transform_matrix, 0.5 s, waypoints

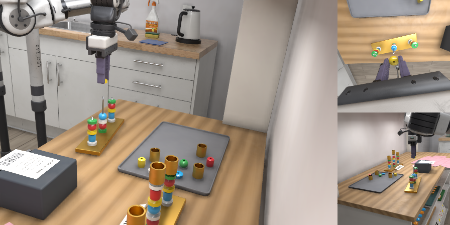R 563 50 187, 0 1 -100, 39 -92 -1, 25. Base. Camera 1141 -587 436, -45 81 -37, 85 52 9
matrix: 0.919 0.394 -0.004 0.563 0.394 -0.919 0.009 0.050 0.000 -0.010 -1.000 0.187; gripper: 0.025
base: 0.000 0.000 0.000

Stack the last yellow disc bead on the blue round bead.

matrix: 0.919 0.394 -0.003 0.563 0.394 -0.919 0.009 0.050 0.000 -0.010 -1.000 0.146; gripper: 0.021
